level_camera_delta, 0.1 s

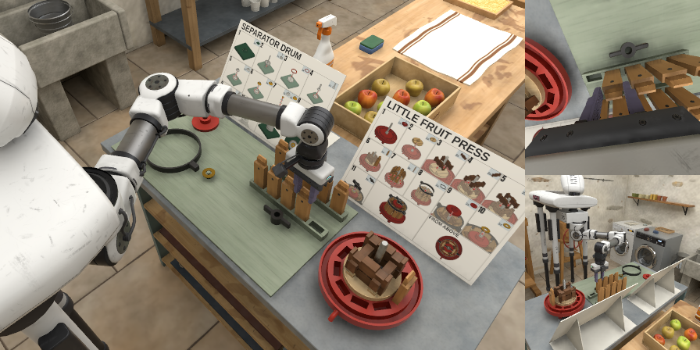R 120 801 637, 0 100 0, -71 0 71, 37. Base. Camera 931, 1 75 66, 100 -2 0

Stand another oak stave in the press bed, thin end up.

R500500500500500500463 B500500500
